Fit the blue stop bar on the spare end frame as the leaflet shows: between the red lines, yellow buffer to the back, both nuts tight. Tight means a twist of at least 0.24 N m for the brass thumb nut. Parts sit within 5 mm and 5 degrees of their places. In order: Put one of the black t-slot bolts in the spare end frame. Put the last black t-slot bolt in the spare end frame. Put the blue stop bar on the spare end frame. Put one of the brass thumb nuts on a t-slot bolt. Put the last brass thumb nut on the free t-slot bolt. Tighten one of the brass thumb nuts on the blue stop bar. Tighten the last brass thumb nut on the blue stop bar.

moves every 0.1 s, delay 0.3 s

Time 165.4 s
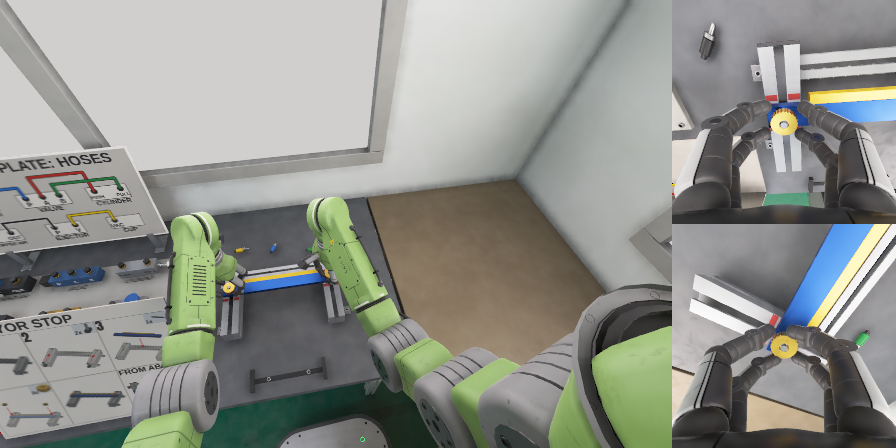C552 R494687353500600500437500578016t519482646i518514644m482518646r482485645e528640285 L425687341500600500600500507028t519522646i518478646m482477647r482521647e441627266

R500499499i500497500r500503500
Rr500502500 L501498499
L501498499
Ri500499500
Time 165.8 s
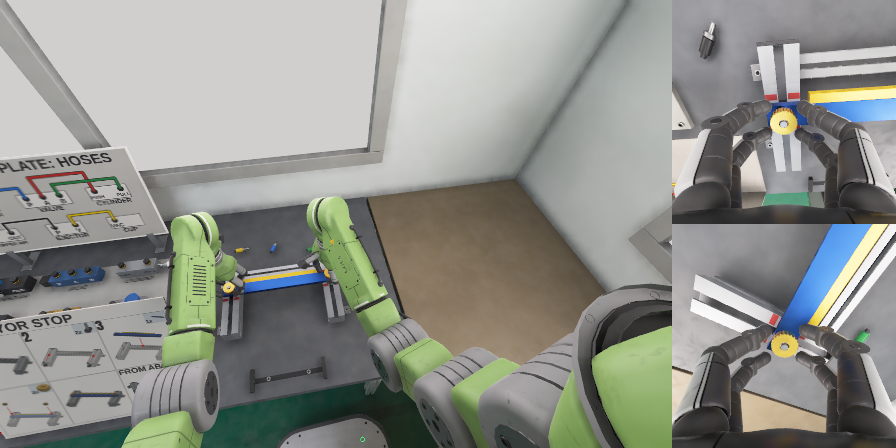C552 R494687353500600500438500578029t518479647i518524646m482522646r482476647e528640285 L425687341500600500600500507027t519521646i518478646m482478647r482521647e441627266

hold
Rt500503500i500498500m500498500r500502500 Lt500498500i500502500m500503500r500497500
Rt500505500i500493500m500492500r500508500 Lt500492500i500508500m500508500r500495500
Rt500505500i500490500m500490500r500510500 Lt500495500i500510500m500505500
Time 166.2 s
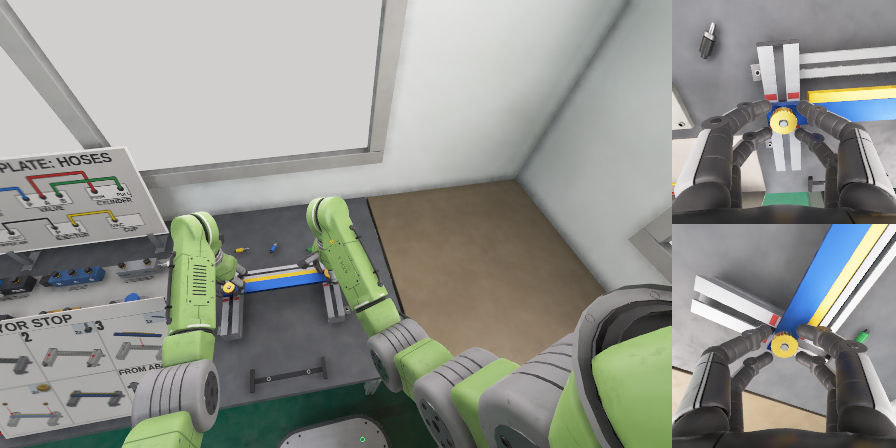C552 R494687353500600500438500578027t518479647i518522646m482522646r482478646e528640285 L425687342500600500600500507027t519521646i518478646m482478647r482521647e441627266

Rt500505500i500496500m500496500r500505500 Lt500495500i500505500m500505500r500495500
Rt500505500i500495500m500496500r500504500 Lt500496500i500504500m500505500r500495500
Rt500506498i500492497m500492497r500509497 Li500501500m500504500r500495500
Rt500513493i500479490m500479490r500521490 Lt500495498i500510497m500508497r500492497
Rt500510495i500483492m500482492r500518492 Lt500490495i500518492m500516492r500484493
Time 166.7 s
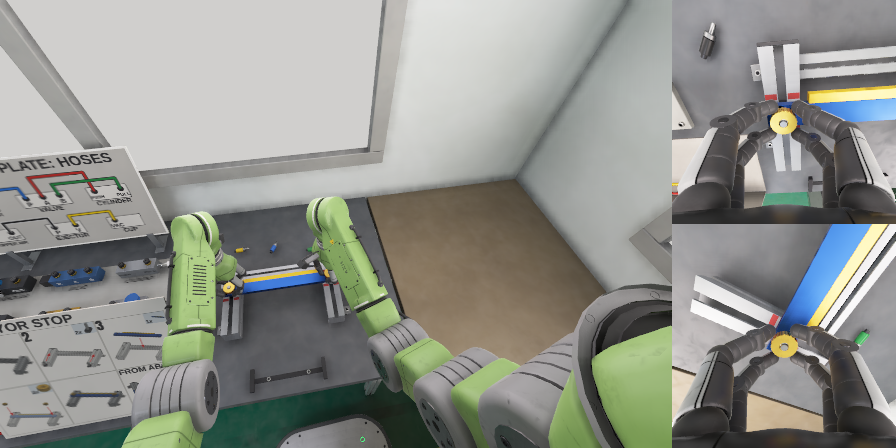C552 R494687353500600500438500578014t518484647i518514646m482514646r482486647e528640285 L425687341500600500600500507014t519515646i518486647m482484647r482517647e441627266

R501498499500501500500t500507496i500486494m500485493r500515493 L500499499500501500500t500489494i500520490m500518491r500483491
R501498499500505500500t500509496i500484493m500482492r500518492 L501498499501504500500t500489496i500517493r500484493
R500499499500508501500t499512494i500480490m500479489r500521489 L501497499501508500500t499489495i500518492m500517492r500483492
R501499499500507501500t499515492i500477487m500475486r500525486 L501497499500508500500t499487495i500520491m500520491r500480491
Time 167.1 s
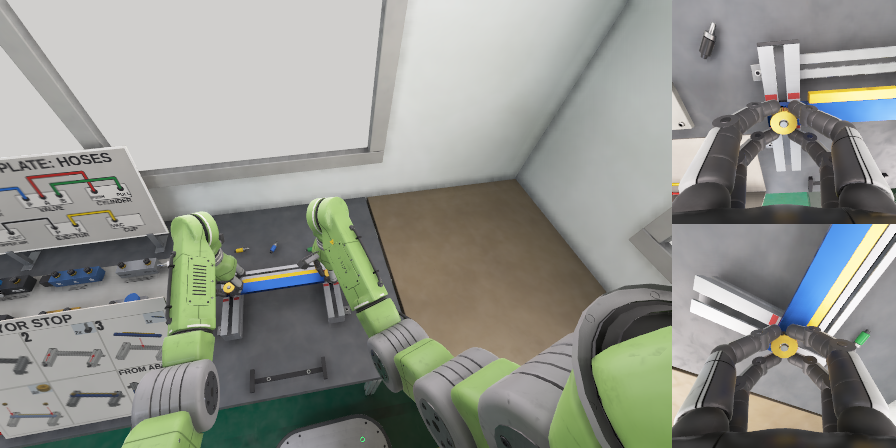C552 R494687353500600500438500578004t519490645i518510645m482511645r482489645e528640285 L425687341500600500600500507006t519511645i518489646m482488646r482512646e441627266

R501498499500507500500t499513493m500476487 L501497499500507500500t499489495i500519491m500518492r500483492
R501498499500516500500t499511494i500480488m500478488r500523487e499498502 L501497499500516500500t499491496i500516493m500514494r500486494e500501502
R501498499501527500500t499512495i500478489m500478489r500524488 L501497499500526500500t499494497i500513494m500511495r500489495
R501498498501530500500i500479489 L501497499500530500500t499496498i500511495m500508496r500492496
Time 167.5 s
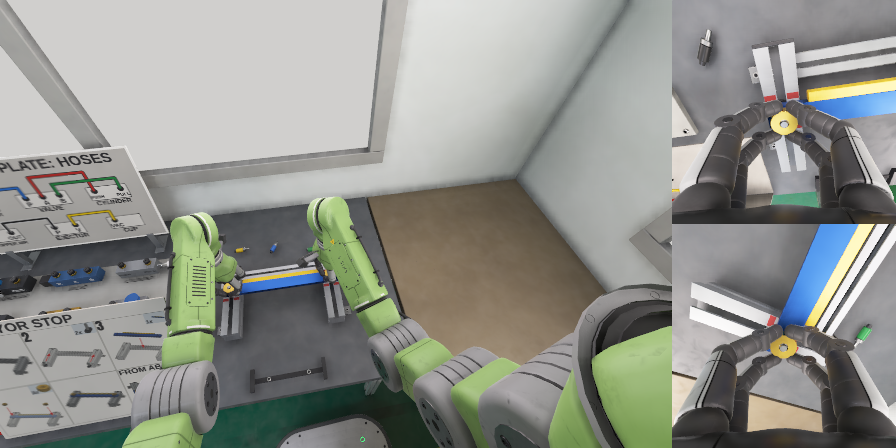C552 R494687353499600500444500583001t519492644i518509644m482510645r482490645e528640285 L425687341500600500600500498002t519509645i518491646m482491645r482510645e441627265

R501498498500528500500 L501497499500528500500t499499499i500508497m500504498r500494498
R501498499500523501500t499511495i500483491m500480490r500519491e499498502 L502497499500523500500t498502501i500506498m500499500r500497499e500485502
R501498499500514500500t499509495i500486492m500482491r500515492 L502497499500514500500t498504501i500505498m500496501r500499500
Rt499508496i500489494m500485493r500513494 Li500504499m500494502
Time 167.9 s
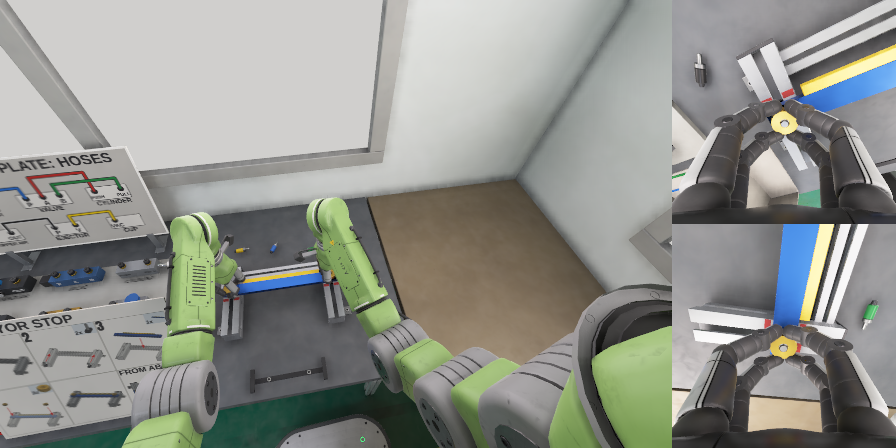C552 R494687353500600501472499596000t519492644i518507644m482509645r482492644e528640285 L425687341500600500595500469002t520507644i518489646m482494644r482511645e441627265

Rt499507497i500492496m500487494r500511495 Lt497505502i500504499m500494502r500501500
Rt499506497r500510495 Lt497506502m500493502
Li500503499
Ri500492496m500487494 Lm500493502
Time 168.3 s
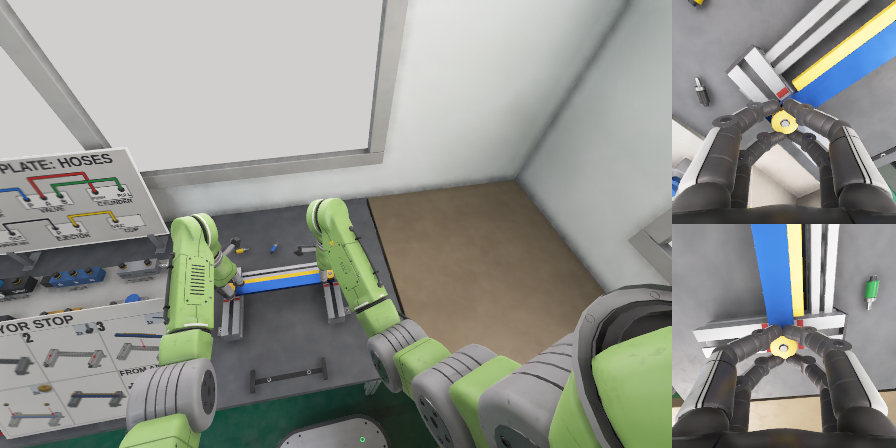C552 R494688353500600500492500600000t519491644i518506644m482510645r482492645e528640285 L425688341500600500587500450002t521506644i518488647m482496644r482511646e441625265

Rt500508497m500486494
Ri500490495m500485493r500512494 Lm500492502r500501501
Li500503499
Ri500491495m500486494r500511495
R501497498i500492496m500487494
Rt499507497r500510495 Lm500494502
Rt499506497i500492496m500488495r500509496
Rt499506498i500493496r500508496
hold
Rt500505498i500494497m500489496r500507497 Lt499505502r500499500
Rt500502499i500497499m500495498r500503499 L502497499t499510503i500498500m500490503r500504501
R501496499t500500499i500501500m500500499r500499500 L502496499t499522503i500485501m500477503r500516501
Rt500499500m500501500 L502496499t498532502i500473500m500466502r500527500e500496501
R501496499t500498500i500501500m500501500r500499500 L502496500t498527500i500474500m500469501r500526500e500495502
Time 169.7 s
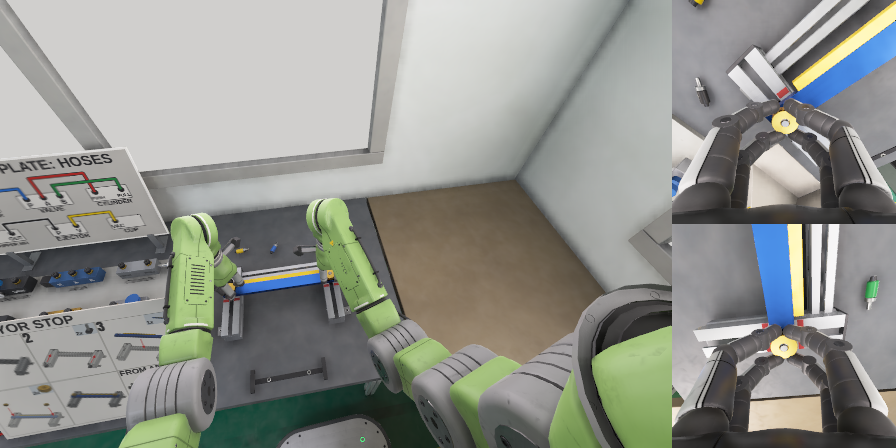C552 R494688353500600500491500600001t519490645i518507645m482510645r482492645e528640285 L425688341500600500587500450004t521507644i518487647m482494644r482513646e441624265

R501490499t500498500i500502499m500501499r500498499e500498501 L501493499r500517499e500491501
R501481499t500496500i500503499m500503499r500496499e499500504 L501486498i500492499e500486501
R502471498503501502500t499489501i500512500m500510500r500487500e498500506 L501477497502500500500e501483496
R503466495507501504500t499484501i500518501m500516501r500482501e504503495 L501470496505500501500e502483490
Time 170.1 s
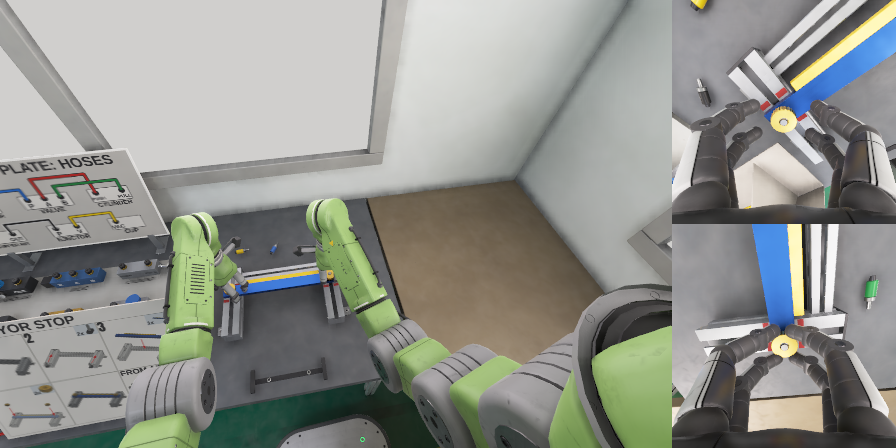C552 R494687353500600500492500600007t519488645i518511646m482514646r482489646e528640285 L425687341500600500586500449065t519541647i518460647m482460647r482540647e441623265

R504463492511500506500t499481501i500521501m500519501r500479501e508505486 L501465495508500502500e503487483
R505461490514500507500t500481501i500521501m500519501r500480501e510507481 L502464493510500502500
R507463487516500507500t500485501i500516501m500515501r500484501e512509476 L502464491512500503500
R508467484517500508500r500490500e514511472 L503465488513500503500e507506469
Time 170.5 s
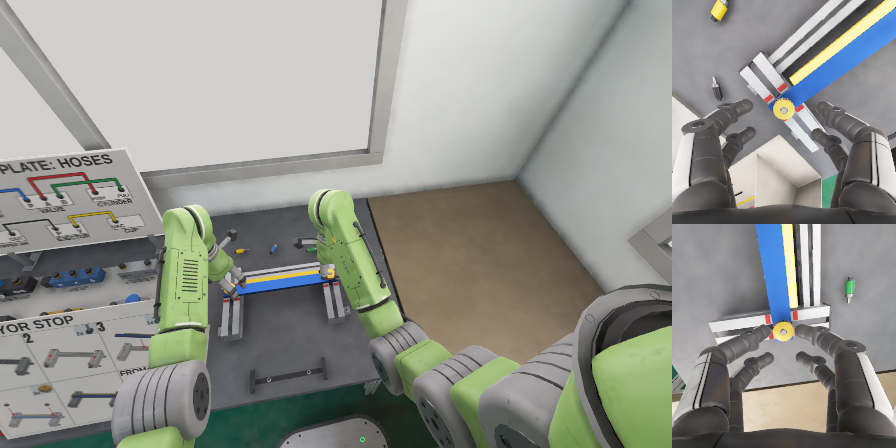C552 R495675352496600507493492599032t518475646i518523646m482525646r482476646e529641284 L425677341499600505586503449070t518543647i518457647m482458647r482543646e442618263

R509474481517500508500i500505500e518511465 L504469485515500503500e507514465
R511479479517500508500 L504474481516500503500
R511485479516500508500 L504481480515500503500
R510490479514500508500 L504487480513500503500
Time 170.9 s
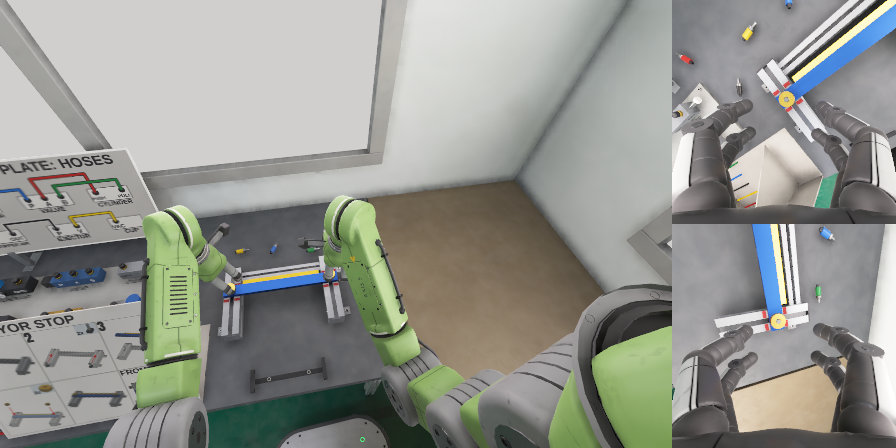C552 R497661348485594530495469595068t518458647i518541647m482542647r482458647e534644274 L425662338495597523586516451070t518543647i518457647m482457647r482543646e444617252

R509496481511500506500 L504494483510500502500
R507498485509500504500 L503498487507500502500
R504500491505500503500e509499482 L502499492504500501500e503508485
Re505500490
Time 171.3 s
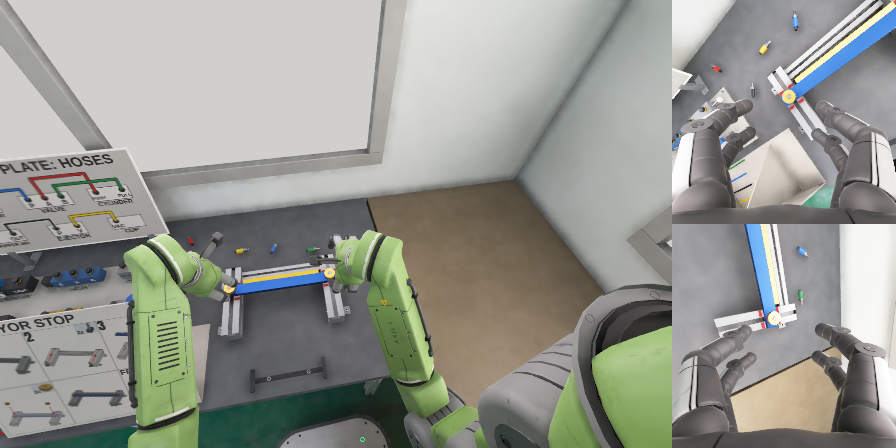C551 R501654341475584549500449586070t518457647i518543647m482542647r482457646e542648257 L427655331491590542585529455070t518543647i518457647m482457647r482543646e447622235

R500501499501500500500
R500500500
L500500499
hold
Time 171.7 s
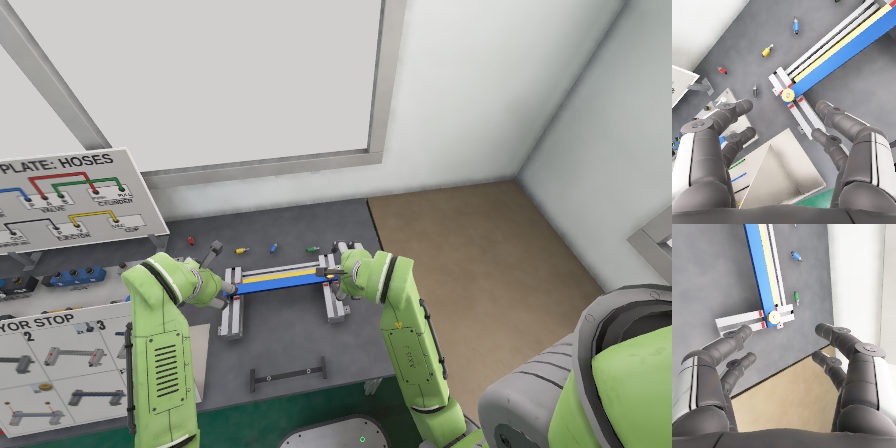C551 R502654338472579554502444583070t518457647i518543647m482542647r482457646e547649248 L427654329490588547584532457070t518543647i518457647m482457647r482543646e449624228

hold
hold
R500500499
hold
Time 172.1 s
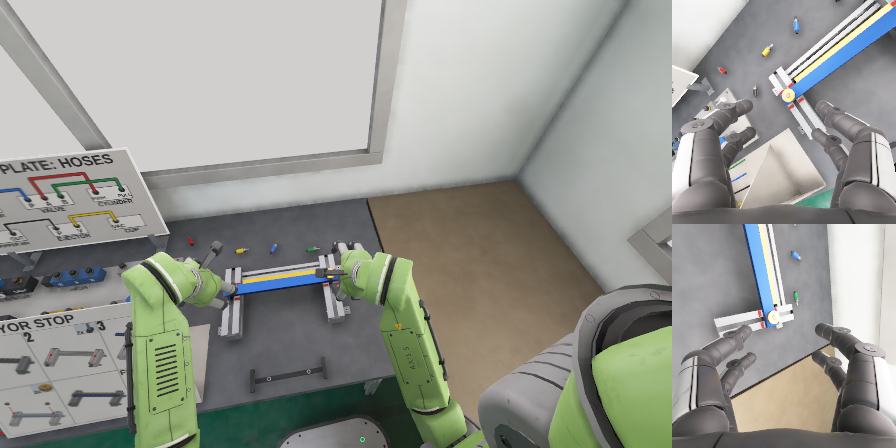C551 R502654338473579555502444583070t518457647i518543647m482542647r482457646e547649247 L427654329490588547584532457070t518543647i518457647m482457647r482543646e449624228

hold
R500500499
hold
hold
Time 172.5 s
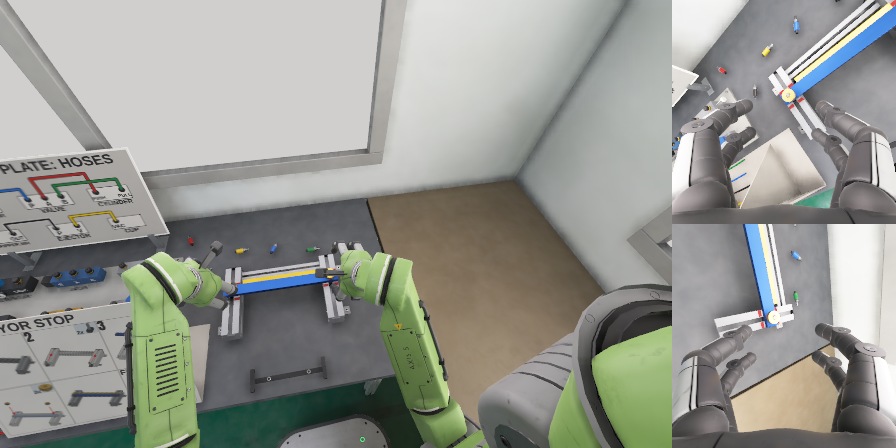C551 R502654338473579555502444583070t518457647i518543647m482542647r482457646e547649247 L427654329490588547584532457070t518543647i518457647m482457647r482543646e449624228

hold
hold
hold
hold
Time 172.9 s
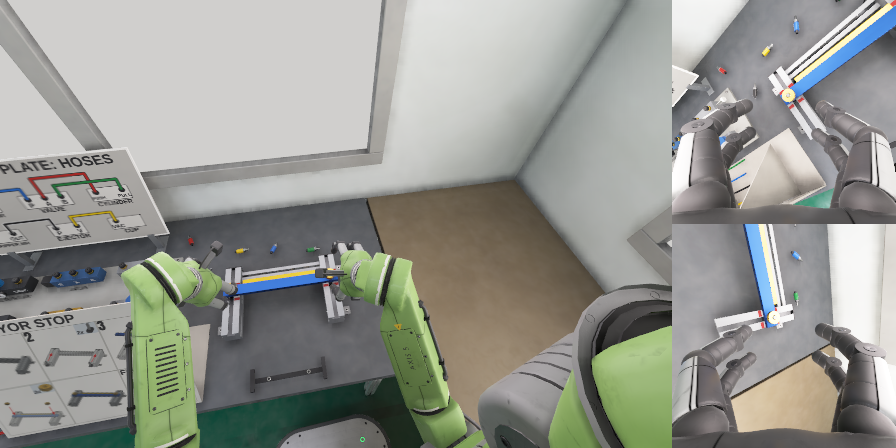C551 R502655338473579555502444583070t518457647i518543647m482542647r482457646e547649247 L427654329490588547584532457070t518543647i518457647m482457647r482543646e449624228

done
